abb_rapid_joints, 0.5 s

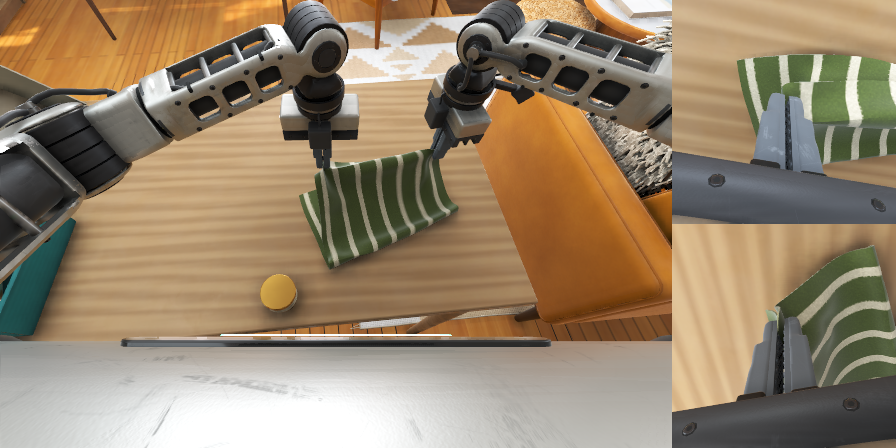R joints 66 39 -78 90 -109 86 -53, 476 -192 94, 1 0 -100, -98 -21 -1, 3. L joints 60 14 -70 87 61 -99 66, 440 23 108, -1 0 -100, 1 -100 0, 2. Torso joints 448. Base. Head 0 63. Camera 103 0 520, 45 0 -89, 0 -100 0
T_ROB_R: MoveAbsJ [66.0,39.5,-78.1,90.3,-108.9,86.3,-52.8], vmax, fine, tool0;
T_ROB_R: g_MoveTo 3.2;
T_ROB_L: MoveAbsJ [60.2,14.2,-70.2,87.3,60.6,-99.0,66.4], vmax, fine, tool0;
T_ROB_L: g_MoveTo 1.7;
Set_torso [447.8];
Set_base [0.0,0.0,0.0];
Set_head [0.0,63.0];

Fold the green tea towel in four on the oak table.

T_ROB_R: MoveAbsJ [69.4,41.8,-75.8,96.7,-105.1,92.3,-47.6], vmax, fine, tool0;
T_ROB_R: g_MoveTo 5.5;
T_ROB_L: MoveAbsJ [64.1,15.8,-70.8,94.4,65.5,-102.6,63.6], vmax, fine, tool0;
T_ROB_L: g_MoveTo 0.0;
Set_head [0.1,63.0];
